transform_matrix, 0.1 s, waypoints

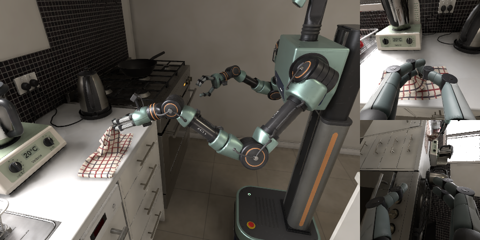R 498 -142 980, 71 66 -26, 19 18 97, 52, tips 0 -35 146, 12 34 147, -12 34 147. L 744 375 1029, 94 6 -34, 3 -99 -10, 0, tips 0 2 141, 12 3 142, -12 -7 146. Camera 345 1008 1432, 20 -85 -49, -97 -22 -2
right matrix: -0.682 0.192 0.706 0.498 0.732 0.178 0.658 -0.142 0.001 0.965 -0.262 0.980; gripper: 0.052; thumb: 0.000 -0.035 0.146; index: 0.012 0.034 0.147; middle: -0.012 0.034 0.147
left matrix: 0.349 0.032 0.937 0.744 -0.081 -0.995 0.064 0.375 0.934 -0.098 -0.345 1.029; gripper: 0.000; thumb: 0.000 0.002 0.141; index: 0.012 0.003 0.142; middle: -0.012 -0.007 0.146

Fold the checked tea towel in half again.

right matrix: -0.682 0.205 0.702 0.497 0.732 0.186 0.656 -0.142 0.004 0.961 -0.277 0.979
left matrix: 0.418 0.000 0.908 0.760 -0.231 -0.967 0.107 0.368 0.878 -0.255 -0.404 1.024; thumb: 0.000 -0.019 0.127; index: 0.012 0.015 0.134; middle: -0.012 0.016 0.133
